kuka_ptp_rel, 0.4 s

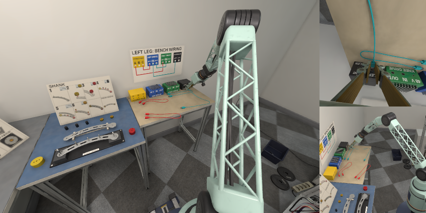R joints 40 48 83 59 29 -88, 936 -578 58, 64 0 -77, 0 100 0, 16. Torso joints 19. Base. Camera 59 173 614, 73 -34 -59, -42 -91 0

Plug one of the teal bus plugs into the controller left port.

PTP_REL {A1 -0.57, A2 0.70, A3 -1.85, A4 -1.82, A5 0.25, A6 2.51}
GRIP(0.0)
